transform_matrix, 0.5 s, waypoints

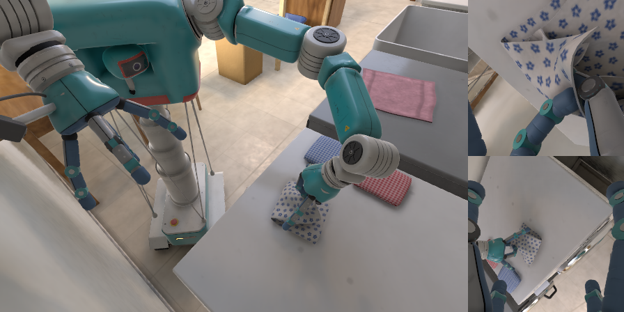R 557 165 327, 40 44 -80, -70 -42 -58, 126, tips 0 -73 123, 73 0 123, 0 73 124, -73 0 123. L 469 442 56, -23 -40 -89, 47 75 -46, 0, tips 0 17 125, 92 0 111, 0 25 93, -93 0 111. Camera 768 296 572, -65 1 -76, 8 100 -6
right matrix: 0.591 -0.702 0.397 0.557 -0.793 -0.417 0.445 0.165 -0.147 -0.578 -0.803 0.327; gripper: 0.126; thumb: 0.000 -0.073 0.123; index: 0.073 0.000 0.123; middle: 0.000 0.073 0.124; ring: -0.073 0.000 0.123
left matrix: -0.853 0.468 -0.232 0.469 0.522 0.753 -0.400 0.442 -0.013 -0.462 -0.887 0.056; gripper: 0.000; thumb: 0.000 0.017 0.125; index: 0.092 0.000 0.111; middle: 0.000 0.025 0.093; ring: -0.093 0.000 0.111

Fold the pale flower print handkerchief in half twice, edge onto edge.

left matrix: -0.852 0.468 -0.232 0.481 0.523 0.753 -0.400 0.453 -0.013 -0.462 -0.887 0.034; thumb: 0.000 -0.004 0.115; index: 0.093 0.000 0.111; middle: 0.000 0.032 0.087; ring: -0.094 0.000 0.111
